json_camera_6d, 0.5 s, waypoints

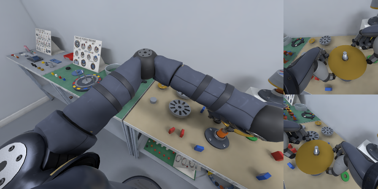R 449 111 404, -38 68 62, -2 -68 73, 32, tips 10 14 124, 14 80 125, 7 43 69, -10 41 61, -22 40 55. L 337 113 401, 36 67 65, 5 68 -73, 33, tips 10 -14 124, 14 -80 125, 6 -44 68, -10 -41 61, -21 -40 55. Base. Camera 522, 0 -73 -69
{"right": {"position": [0.449, 0.111, 0.404], "rotation": [-0.923, -0.269, -0.276, -0.023, -0.678, 0.735], "gripper": 0.032, "thumb": [0.010, 0.014, 0.124], "index": [0.014, 0.080, 0.125], "middle": [0.007, 0.043, 0.069], "ring": [-0.010, 0.041, 0.061], "little": [-0.022, 0.040, 0.055]}, "left": {"position": [0.337, 0.113, 0.401], "rotation": [0.932, -0.293, -0.216, 0.047, 0.684, -0.728], "gripper": 0.033, "thumb": [0.010, -0.014, 0.124], "index": [0.014, -0.080, 0.125], "middle": [0.006, -0.044, 0.068], "ring": [-0.010, -0.041, 0.061], "little": [-0.021, -0.040, 0.055]}, "base": [0.000, 0.000, 0.000]}

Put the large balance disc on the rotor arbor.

{"right": {"position": [0.445, 0.157, 0.448], "rotation": [-0.927, -0.254, -0.275, -0.028, -0.686, 0.727], "gripper": 0.017, "thumb": [0.015, 0.018, 0.124], "index": [0.016, 0.077, 0.125], "middle": [0.007, 0.043, 0.070], "ring": [-0.010, 0.041, 0.061], "little": [-0.021, 0.040, 0.055]}, "left": {"position": [0.339, 0.159, 0.443], "rotation": [0.925, -0.301, -0.233, 0.040, 0.686, -0.726], "gripper": 0.018, "thumb": [0.016, -0.018, 0.124], "index": [0.015, -0.076, 0.125], "middle": [0.006, -0.044, 0.069], "ring": [-0.010, -0.041, 0.061], "little": [-0.021, -0.040, 0.056]}, "base": [0.000, 0.000, -0.001]}
